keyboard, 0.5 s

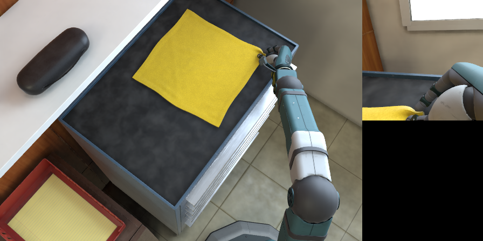R 266 1068 646, -48 71 51, 72 -2 70, 1, tips 18 36 125, 16 60 126, 6 43 75. Camera 1081, -1 93 36, 100 1 0

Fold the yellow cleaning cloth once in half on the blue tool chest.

> a2 s2 x1 thumb 0 7 0 index 1 -8 0
